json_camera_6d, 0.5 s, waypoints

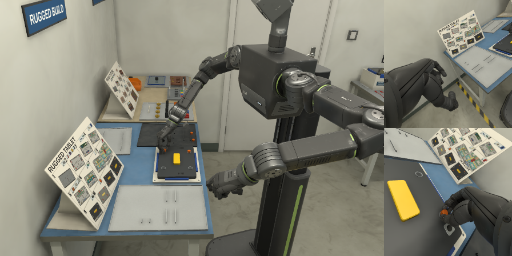R -140 106 1595, 0 94 33, -84 18 -52, 9, tips 13 28 104, 20 50 105, 5 49 105, -9 35 47, -18 35 43. L 91 185 891, 1 71 71, 99 8 -9, 26, tips 13 -13 90, 13 -66 92, 6 -36 62, -8 -34 55, -18 -32 50. Base. Camera 875, 3 -89 -46
{"right": {"position": [-0.140, 0.106, 1.595], "rotation": [0.546, 0.275, -0.791, -0.838, 0.180, -0.516], "gripper": 0.009, "thumb": [0.013, 0.028, 0.104], "index": [0.020, 0.050, 0.105], "middle": [0.005, 0.049, 0.105], "ring": [-0.009, 0.035, 0.047], "little": [-0.018, 0.035, 0.043]}, "left": {"position": [0.091, 0.185, 0.891], "rotation": [0.120, -0.704, 0.700, 0.993, 0.081, -0.089], "gripper": 0.026, "thumb": [0.013, -0.013, 0.090], "index": [0.013, -0.066, 0.092], "middle": [0.006, -0.036, 0.062], "ring": [-0.008, -0.034, 0.055], "little": [-0.018, -0.032, 0.050]}, "base": [0.000, 0.000, 0.000]}

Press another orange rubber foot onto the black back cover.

{"right": {"position": [-0.142, 0.111, 1.599], "rotation": [0.544, 0.246, -0.803, -0.839, 0.173, -0.516], "gripper": 0.000, "thumb": [0.014, 0.037, 0.102], "index": [0.019, 0.046, 0.104], "middle": [0.005, 0.045, 0.103], "ring": [-0.008, 0.035, 0.048], "little": [-0.018, 0.035, 0.043]}, "left": {"position": [0.091, 0.185, 0.892], "rotation": [0.120, -0.704, 0.700, 0.993, 0.081, -0.089], "gripper": 0.025, "thumb": [0.013, -0.013, 0.091], "index": [0.014, -0.065, 0.092], "middle": [0.006, -0.036, 0.062], "ring": [-0.008, -0.035, 0.055], "little": [-0.018, -0.033, 0.049]}, "base": [0.000, 0.000, 0.000]}
